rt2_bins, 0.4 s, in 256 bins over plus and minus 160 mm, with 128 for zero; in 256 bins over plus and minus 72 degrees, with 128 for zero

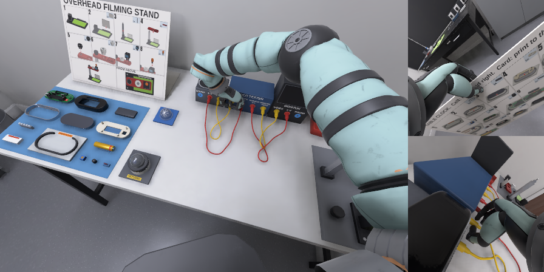R 582 -250 833, 12 -7 -99, -51 -86 0, 7, tips 14 25 90, 15 54 91, 6 36 62. L -127 632 767, -1 -1 -100, 0 -100 1, 0, tips 14 -38 104, 20 -47 105, 4 -48 105. Base. Head -14 46. Camera 155 -18 1318, 55 -17 -82, -24 -97 4

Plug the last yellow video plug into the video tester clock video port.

0 128 128 128 128 128 128 251 128 132 128 128 124 128 128 128 128 128 128 128 128 128 128 255 128 128 128 128 129 127 128 128 128 128 128 128 128 128
